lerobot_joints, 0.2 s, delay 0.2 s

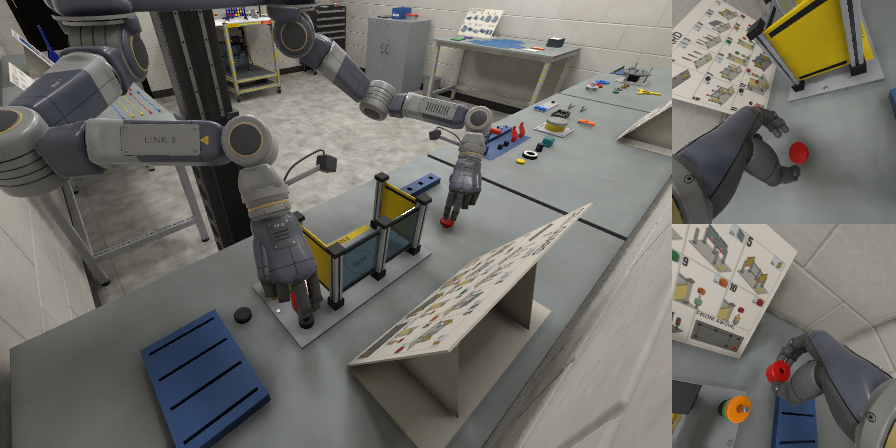R joints 33 78 -90 84 42 -75 72, 605 -152 179, 1 0 -100, 97 -26 1, 28, tips 15 26 124, 24 69 125, 6 67 125, -9 41 57, -21 41 52. L joints 55 55 -56 47 79 -80 -82, 540 389 60, 0 0 -100, -50 86 0, 56, tips 15 -12 125, 24 -82 126, 6 -82 125, -10 -40 66, -22 -39 60. Torso joints 631. Base. Camera 875 -306 568, -60 50 -63, 64 77 0
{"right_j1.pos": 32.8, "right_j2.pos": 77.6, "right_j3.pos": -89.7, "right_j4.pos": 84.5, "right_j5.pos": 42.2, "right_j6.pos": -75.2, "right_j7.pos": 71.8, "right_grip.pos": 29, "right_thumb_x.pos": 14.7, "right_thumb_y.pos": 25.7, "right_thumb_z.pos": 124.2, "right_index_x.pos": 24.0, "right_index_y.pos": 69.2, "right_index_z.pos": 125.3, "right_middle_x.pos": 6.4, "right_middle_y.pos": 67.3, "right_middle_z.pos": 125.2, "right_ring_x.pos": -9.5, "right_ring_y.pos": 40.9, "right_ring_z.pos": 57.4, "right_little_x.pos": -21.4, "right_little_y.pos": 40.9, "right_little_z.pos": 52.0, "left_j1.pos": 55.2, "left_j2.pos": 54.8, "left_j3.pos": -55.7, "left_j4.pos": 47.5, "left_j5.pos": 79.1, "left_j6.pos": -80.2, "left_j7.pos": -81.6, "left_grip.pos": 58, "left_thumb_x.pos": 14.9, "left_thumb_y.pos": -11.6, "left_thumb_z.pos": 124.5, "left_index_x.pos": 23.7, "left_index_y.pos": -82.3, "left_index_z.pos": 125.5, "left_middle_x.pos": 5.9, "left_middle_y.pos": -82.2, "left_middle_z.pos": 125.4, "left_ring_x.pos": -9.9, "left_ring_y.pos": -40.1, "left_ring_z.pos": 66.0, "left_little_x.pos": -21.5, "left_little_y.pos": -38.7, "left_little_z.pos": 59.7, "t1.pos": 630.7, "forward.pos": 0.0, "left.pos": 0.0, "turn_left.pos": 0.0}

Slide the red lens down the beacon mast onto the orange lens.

{"right_j1.pos": 31.5, "right_j2.pos": 79.2, "right_j3.pos": -88.8, "right_j4.pos": 95.3, "right_j5.pos": 42.8, "right_j6.pos": -84.7, "right_j7.pos": 79.5, "right_grip.pos": 13, "right_thumb_x.pos": 16.2, "right_thumb_y.pos": 41.7, "right_thumb_z.pos": 120.2, "right_index_x.pos": 22.8, "right_index_y.pos": 60.8, "right_index_z.pos": 123.2, "right_middle_x.pos": 6.3, "right_middle_y.pos": 60.5, "right_middle_z.pos": 123.1, "right_ring_x.pos": -10.5, "right_ring_y.pos": 41.5, "right_ring_z.pos": 56.9, "right_little_x.pos": -21.5, "right_little_y.pos": 42.1, "right_little_z.pos": 50.8, "left_j1.pos": 55.2, "left_j2.pos": 54.8, "left_j3.pos": -55.7, "left_j4.pos": 47.4, "left_j5.pos": 79.1, "left_j6.pos": -80.1, "left_j7.pos": -81.7, "left_grip.pos": 58, "left_thumb_x.pos": 14.9, "left_thumb_y.pos": -11.4, "left_thumb_z.pos": 124.5, "left_index_x.pos": 23.7, "left_index_y.pos": -82.6, "left_index_z.pos": 124.8, "left_middle_x.pos": 5.9, "left_middle_y.pos": -82.0, "left_middle_z.pos": 125.3, "left_ring_x.pos": -9.9, "left_ring_y.pos": -40.1, "left_ring_z.pos": 66.0, "left_little_x.pos": -21.3, "left_little_y.pos": -38.6, "left_little_z.pos": 59.7, "t1.pos": 631.1, "forward.pos": 0.0, "left.pos": 0.0, "turn_left.pos": 0.0}
